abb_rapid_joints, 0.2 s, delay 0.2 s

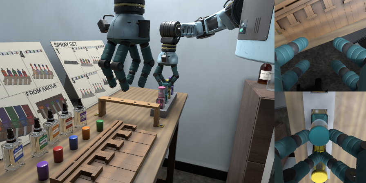R joints 48 75 -63 137 -107 88 -109, 328 -242 108, 1 1 -100, 98 -20 0, 19, tips 18 -19 129, 19 17 130, -19 5 130, -19 -5 130. L joints 85 55 -79 117 -90 97 -64, 420 196 206, 0 0 -100, -57 -82 0, 32, tips 19 24 131, 19 -24 131, -19 -24 131, -19 24 131. Torso joints 694. Base. Camera 349 613 301, 11 -96 -27, -99 -13 4
T_ROB_R: MoveAbsJ [48.2,74.5,-63.1,136.8,-107.1,87.5,-108.7], vmax, fine, tool0;
T_ROB_R: g_MoveTo 19.3;
T_ROB_R: Set_thumb [18.0,-19.0,129.5];
T_ROB_R: Set_index [18.6,16.6,130.1];
T_ROB_R: Set_middle [-18.6,5.2,130.0];
T_ROB_R: Set_ring [-18.6,-4.7,130.0];
T_ROB_L: MoveAbsJ [84.6,55.5,-79.4,116.7,-90.0,96.8,-64.1], vmax, fine, tool0;
T_ROB_L: g_MoveTo 32.3;
T_ROB_L: Set_thumb [18.6,24.4,131.2];
T_ROB_L: Set_index [18.6,-24.1,130.9];
T_ROB_L: Set_middle [-18.6,-23.8,130.9];
T_ROB_L: Set_ring [-18.6,24.1,131.0];
Set_torso [693.7];
Set_base [0.0,0.0,0.0];

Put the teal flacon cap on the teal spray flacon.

T_ROB_R: MoveAbsJ [48.9,74.5,-62.5,137.6,-106.3,89.0,-108.1], vmax, fine, tool0;
T_ROB_R: g_MoveTo 4.5;
T_ROB_R: Set_thumb [19.0,-4.5,125.5];
T_ROB_R: Set_index [18.6,-4.8,121.2];
T_ROB_R: Set_middle [-18.6,-14.2,119.1];
T_ROB_R: Set_ring [-18.6,14.7,119.1];
T_ROB_L: MoveAbsJ [84.7,55.6,-79.3,117.0,-89.9,96.9,-63.9], vmax, fine, tool0;
T_ROB_L: g_MoveTo 32.1;
T_ROB_L: Set_thumb [18.7,24.3,131.2];
T_ROB_L: Set_index [18.6,-23.9,130.9];
T_ROB_L: Set_middle [-18.6,-23.4,131.4];
T_ROB_L: Set_ring [-18.6,23.6,131.2];
Set_base [-0.1,0.0,0.0];
